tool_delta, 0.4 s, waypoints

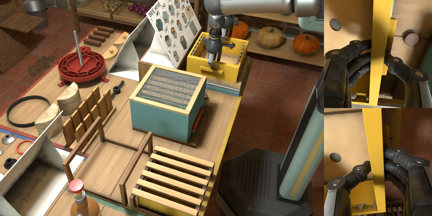R 336 929 1522, 3 100 5, 37 -6 93, 14, tips 0 -17 144, 23 15 146, 0 15 145, -23 14 146. L 245 930 1296, 3 100 5, -36 6 -93, 14, tips 0 16 143, 23 -16 146, 0 -16 146, -23 -16 146. Base. Camera 1084, 0 69 72, 100 1 0

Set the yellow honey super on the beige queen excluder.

R500488465500500500486t500523489i500488496m500489496r500488496 L499514464500500500486t500479490i500513496m500511496r500514495 B500500500
